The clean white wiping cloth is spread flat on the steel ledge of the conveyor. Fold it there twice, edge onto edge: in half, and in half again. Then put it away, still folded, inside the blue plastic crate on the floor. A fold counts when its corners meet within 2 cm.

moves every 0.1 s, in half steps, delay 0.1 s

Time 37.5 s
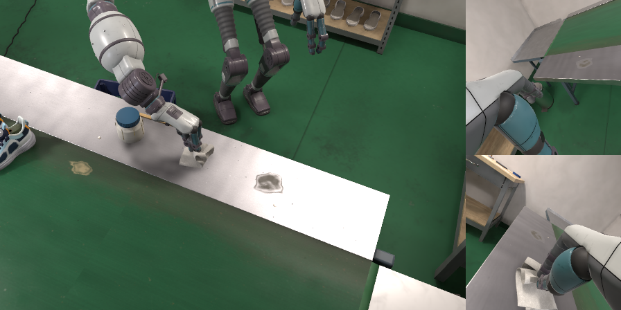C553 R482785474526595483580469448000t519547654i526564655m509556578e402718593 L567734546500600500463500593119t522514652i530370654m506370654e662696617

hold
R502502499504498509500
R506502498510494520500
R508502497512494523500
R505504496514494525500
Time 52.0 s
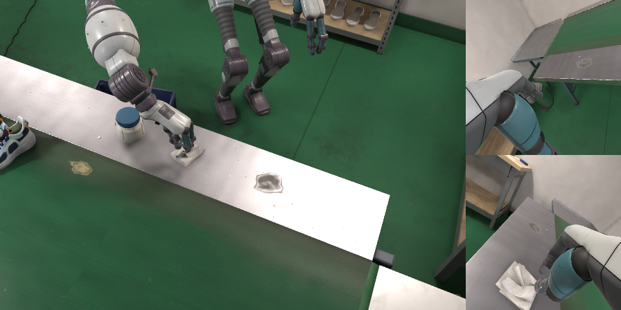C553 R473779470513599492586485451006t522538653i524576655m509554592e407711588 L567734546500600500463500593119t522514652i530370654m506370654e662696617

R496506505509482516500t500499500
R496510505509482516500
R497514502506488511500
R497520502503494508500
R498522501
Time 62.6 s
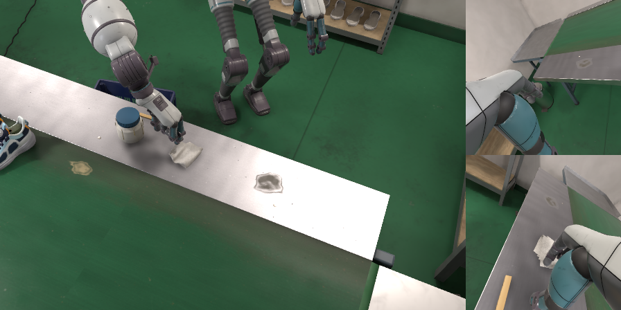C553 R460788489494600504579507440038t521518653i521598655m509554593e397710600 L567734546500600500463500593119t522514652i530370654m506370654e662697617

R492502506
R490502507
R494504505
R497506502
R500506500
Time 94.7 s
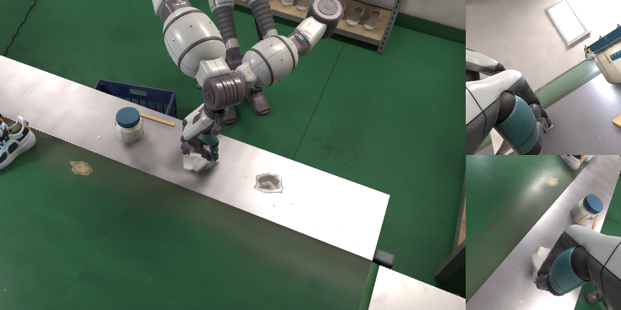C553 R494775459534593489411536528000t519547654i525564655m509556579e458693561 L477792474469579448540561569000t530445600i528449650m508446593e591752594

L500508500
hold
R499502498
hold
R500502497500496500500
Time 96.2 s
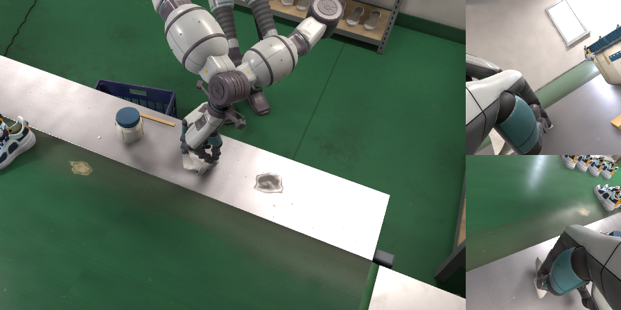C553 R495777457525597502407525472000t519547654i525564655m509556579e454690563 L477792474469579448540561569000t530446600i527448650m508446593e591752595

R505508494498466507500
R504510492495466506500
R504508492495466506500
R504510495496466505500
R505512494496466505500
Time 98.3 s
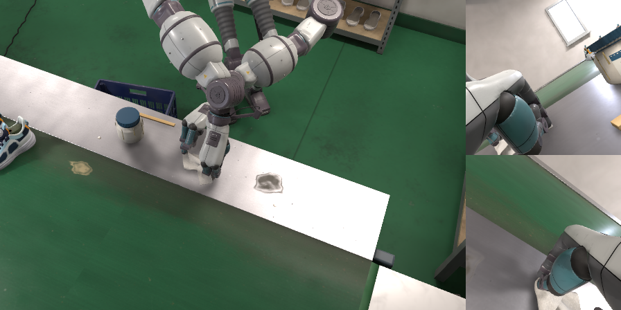C553 R499787452503600507459508409000t518547654i525564655m509556579e447694564 L477792474469579448540561569000t530445600i528448650m508446593e591752594

Rt504509497i501493497m500499503 Li501506497
Rt504499499i499508501m500500507
Rt504492499i499508499m500498510 Li501508496
Rt504492499i498516500m500499510 Li500507497
Ri498514500m500500507 Li500504498
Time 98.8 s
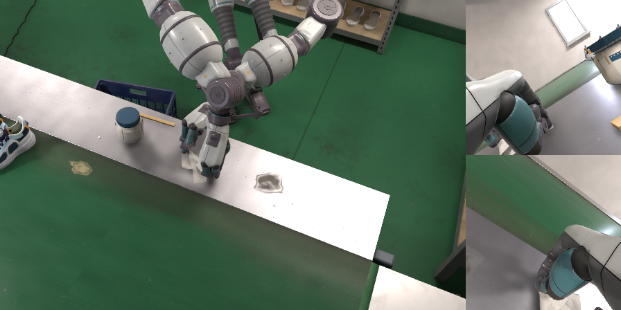C553 R499787452503600507459508409001t521541653i524570654m509554589e447694564 L477792474469579448540561569000t530446600i528451649m508446593e591752594

Ri499509500
Ri500502500
hold
hold
R499498498 Li500503498
R499486496
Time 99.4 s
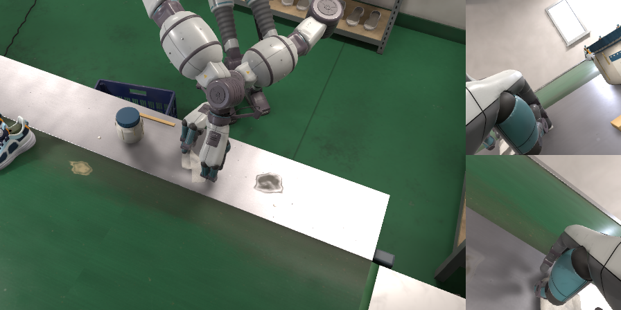C553 R499787452503600507459508409009t522537653i524579655m509555593e447694564 L477792474469579448540561569000t530446600i528450649m508446593e591752594

R495472494
R486462491500502500500
R473460488498504501500 Li501504499
R464466485498508501500
R456476481497510500500 Li501505498
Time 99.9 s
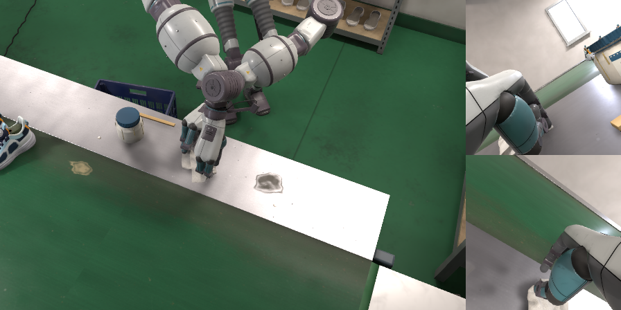C553 R493777450503600506456507411009t522537653i524579655m509555593e446691566 L477792474469579448540561569000t530446600i528450650m508446593e591752594

R454488479497510500500 Li501507497
R460496483498510501500 Li500505497
R477500490498506501500 L500510497i501507497
Li501506497
R499502498 Li499503498
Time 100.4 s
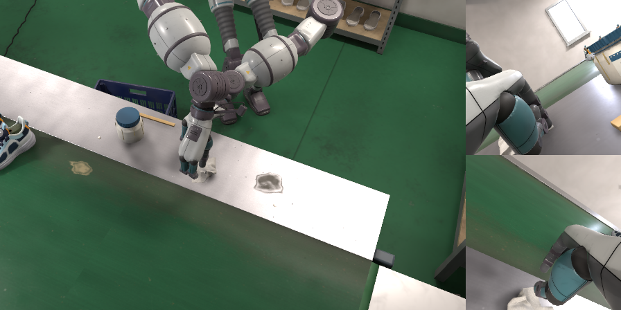C553 R486775447503600504450505414009t522537653i524579655m509555593e444691566 L477792474469579448540561569000t530447600i527446652m508446593e591752594

Li501508496
Li500507496
L499508498i499503498
hold
Rt518505501i499514501m499499505
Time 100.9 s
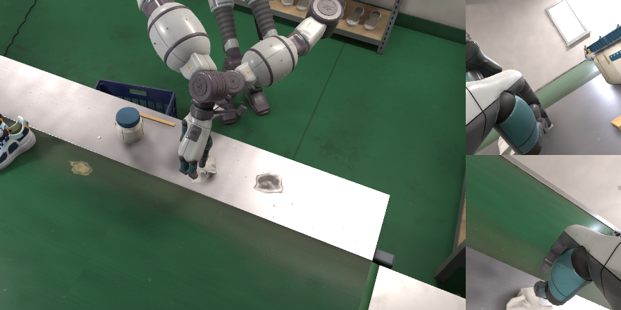C553 R485775447503600504450505413009t522537653i524579655m509555593e444691566 L477792474469579448540561569000t530446600i527447650m508446593e591753594

Rt547528490i500549497m498512537
Rt559550472i504576482m496564561 Li500504498
Rt542565453i511571471m498618536
Rt503566447i511544473m500613495 Li500505498
Rt487543464i509520484
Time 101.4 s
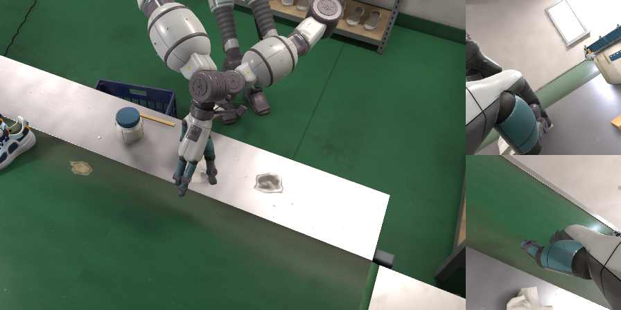C553 R485775446503600504450505413037t589608607i532667630m505664646e444691566 L477792474469579448540561569000t530445600i527448650m508446593e591752594

Rt490517486i505510491m501520485
Rt497500501i503500500m500499501 Li501505497
Rt497489513i503486512m500446524
Rt486481520i503475520m501385504
Rt474476519i502468521m501381446 Li500505498
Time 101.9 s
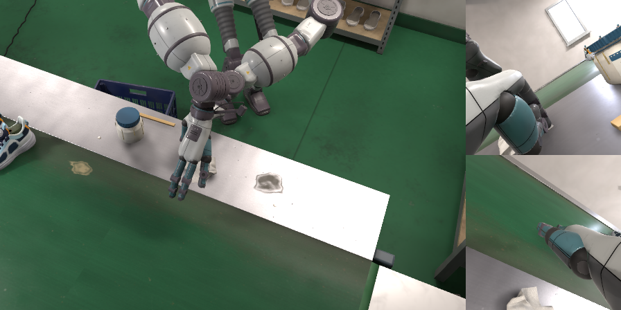C553 R485775447503600504450505413017t574619602i539665632m506647652e444691566 L476792474469579448540561569000t530445600i528449649m508446593e591752594

Rt474482511m501430426
Rt483492504i500486507 Li501505498
Rt494496500
Rt499497501m500501495
R499502498500498500500
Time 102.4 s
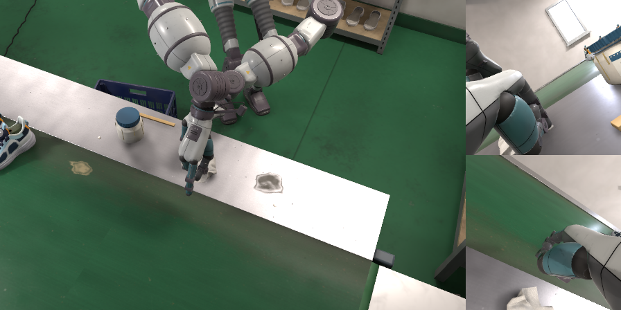C553 R485775447503600504450505413000t545598616i540636650m508550581e444691566 L477792474469579448540561569000t530446600i528449650m508446593e591752594

R494500502500486500500 L500496500e502486496
R486498505497474500500t499499500 L500484500e504478495
R479496508496466498500 L499474498i499501500e504476495
R477494510496462498500 L503468500502498499500i498493503e505474494
R478496511496462498500 L516474501505496496500i498492504
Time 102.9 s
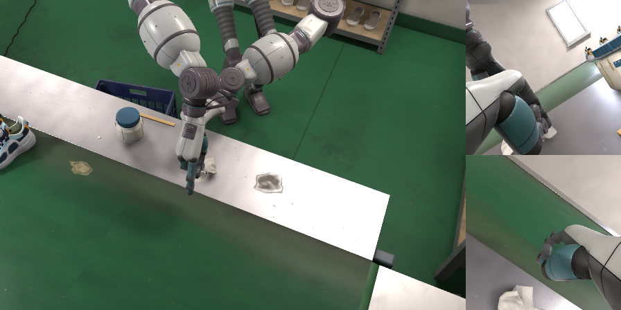C553 R482775448502600503473503404000t544596617i540636650m508550580e434693571 L477787474470580448539560569000t530446600i527446651m508446593e592747593

R478498511496464498500 L524484499506494495500i499494502
R477500510498464497500 L526488498506492495500
R476498511498462497500 L528492497506492495500
R474500512496462498500 L531492494509492496500i500499500e513486498
R475500514496462498500 L530494493508492497500e510500500
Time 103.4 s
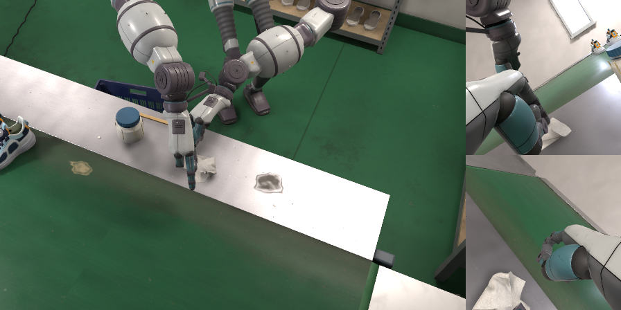C553 R476774451502600500508500400000t544596617i540636650m508550580e422697578 L485784473476584451537554576000t530446600i526441653m508446593e596741592

R475500514499462498500 L522496486505494496500
R472502513499464498500 L518500477
R469504516498464497500 L514502475
R466506518498462497500 L514506472
R464508522498462497500 L513506470
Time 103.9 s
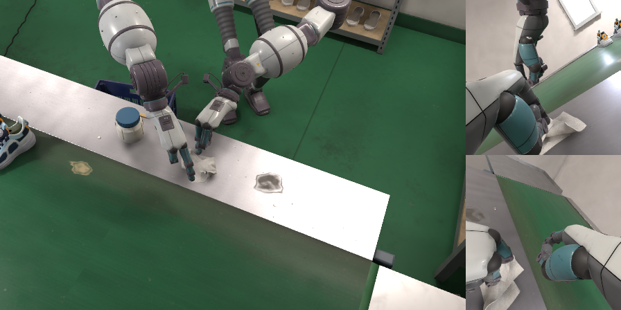C553 R468775455503600498543497410000t544596617i540636650m508550580e413705583 L490784468479585453535552578000t530446600i526441653m508446593e594740592

R462512523498464497500 L512506473
R461516522499464498500 L506502485
R461518522499462498500
R464522522499462498500 L500500500
R467528520499462498500
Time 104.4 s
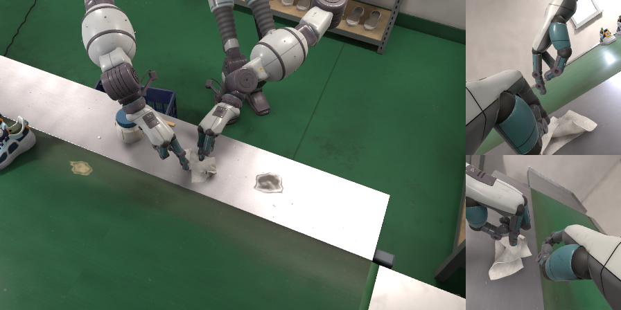C553 R459778461505600497569494428000t544596617i540636650m508550580e409711586 L491784464479585452535552578000t530446600i526441653m508446593e592740592

R476532515499462498500
R484536509499464498500
R498542504499470498500
R506544501499476498500
R504530499500486500500
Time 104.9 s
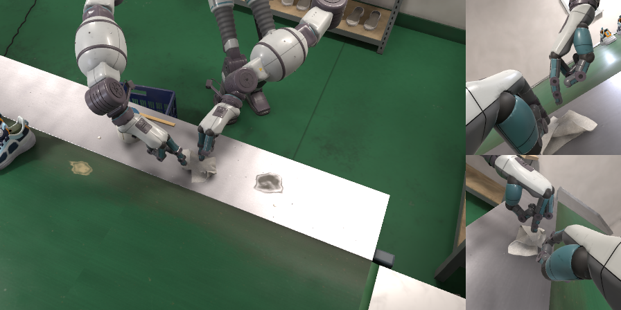C553 R455789464508600496589491455000t544596617i540636650m508550580e412718582 L491785464479585452535552578000t530446600i526441653m508446593e592740592

hold
R500500500
L500498500
hold
hold
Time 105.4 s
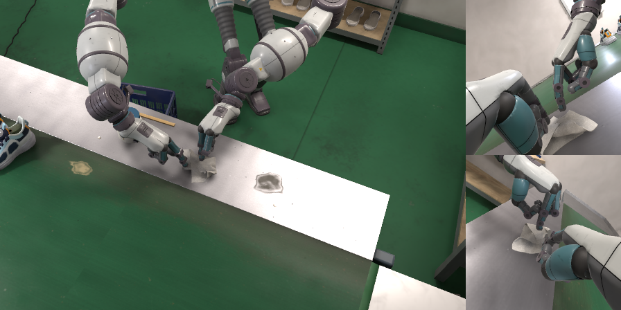C553 R456790464508600497590492457000t544596617i540636650m508550580e414719581 L491784464479585452535552578000t530446600i526441653m508446593e592740592

L499502498
R498500501
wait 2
R500500500
hold
R500502500 L499502498
R501504502 L498506497
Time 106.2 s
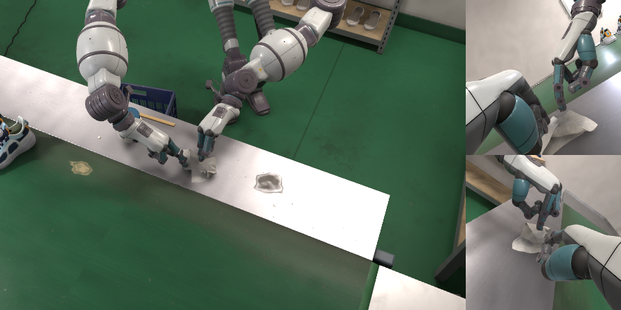C553 R455790464508600497590492457000t544596617i540636650m508550580e413719582 L491785464479585452535552578000t530446600i526441653m508446593e591740592

R503508500 L494508495
R503510500 L494508495
R501508502 L495510494
R500508500 L496508495
R500508500
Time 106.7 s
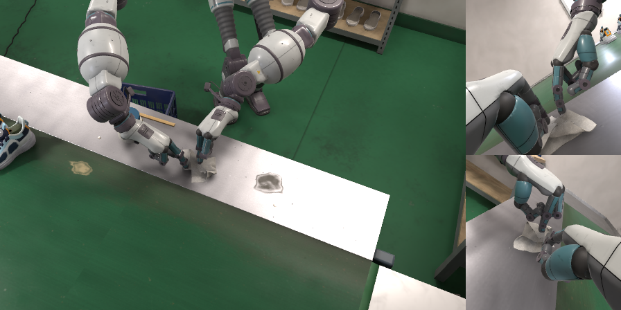C553 R456792464508600497590492457000t544596617i540636650m508550580e414720581 L490787462479585452535552578000t530446600i526441653m508446593e588741592

R500510500
R500510500
R500510500
R500510500
R500500500
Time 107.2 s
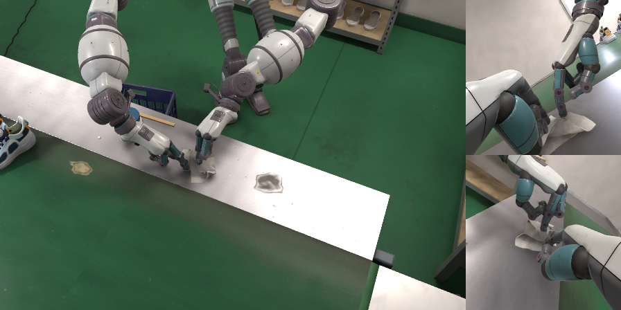C553 R456794464508600497590491457000t544596617i540637649m508550580e414721581 L490787462479585452535552578000t530446600i526441653m508446593e588741592

hold
hold
hold
hold
hold
L500502500
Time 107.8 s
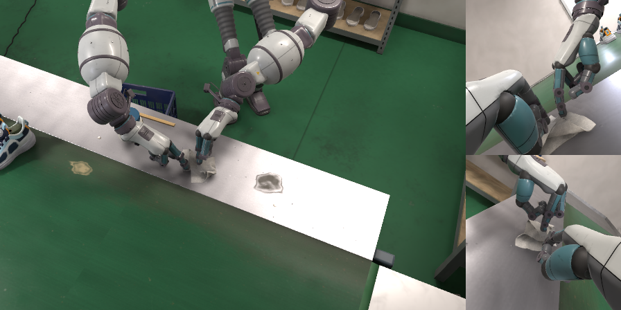C553 R456794464508600497590491457000t544596617i540636650m508550580e414720581 L490787462479585452535552578000t530446600i526441653m508446593e588741592

L500506500
L500510500
L500510500
L500510500
L499510498
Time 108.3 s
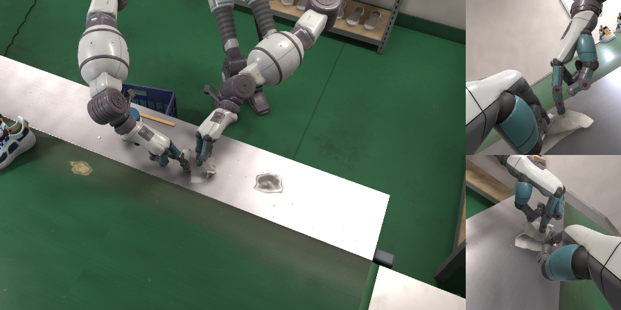C553 R456794464508600497590491457000t544596617i540636650m508550580e414720581 L490789462479585452535552578000t530446600i526441653m508446593e588743593

L499510498
L500510500
L500510500
L500510500
L500512500
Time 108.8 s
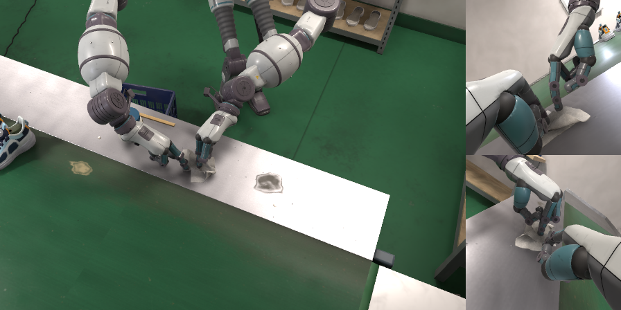C553 R456794464508600497590491457000t544596617i540636650m508550580e414720581 L490791462479585452535552578000t530446600i526441653m508446593e587744593

L500500500i500498501
Ri501499500
Li500499500
Ri500499500
R500500500 Li499501500
